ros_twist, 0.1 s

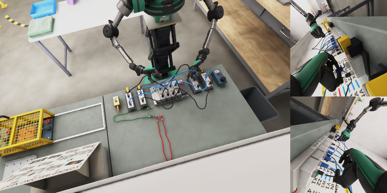R 492 -196 118, 96 23 -17, -23 97 7, 10, tips 17 29 106, 18 65 107, 6 43 74, -10 40 66, -21 39 59. L 536 86 92, 97 -13 -21, 13 99 1, 3, tips 18 -34 106, 18 -58 108, 7 -45 63, -10 -43 55, -22 -42 51. Base. Camera 1037 -351 992, -46 3 -89, 25 96 -9

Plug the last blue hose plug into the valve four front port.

right_twist: {linear: {x: 0.000, y: 0.000, z: 0.000}, angular: {x: 0.00, y: 0.00, z: 0.00}}
right_gripper: {position: 0.010}
right_thumb: {thumb_x: 0.000, thumb_y: 0.000, thumb_z: 0.000}
right_index: {index_x: 0.000, index_y: 0.000, index_z: 0.000}
right_middle: {middle_x: 0.000, middle_y: 0.000, middle_z: 0.000}
right_ring: {ring_x: 0.000, ring_y: 0.000, ring_z: 0.000}
right_little: {little_x: 0.000, little_y: 0.000, little_z: 0.000}
left_twist: {linear: {x: -0.003, y: -0.004, z: -0.017}, angular: {x: 0.00, y: 0.00, z: 0.00}}
left_gripper: {position: 0.000}
left_thumb: {thumb_x: 0.000, thumb_y: 0.000, thumb_z: 0.000}
left_index: {index_x: 0.000, index_y: 0.000, index_z: 0.000}
left_middle: {middle_x: 0.000, middle_y: 0.000, middle_z: 0.000}
left_ring: {ring_x: 0.000, ring_y: 0.000, ring_z: 0.000}
left_little: {little_x: 0.000, little_y: 0.000, little_z: 0.000}
cmd_vel: {linear: {x: 0.000, y: 0.000}, angular: {z: 0.00}}
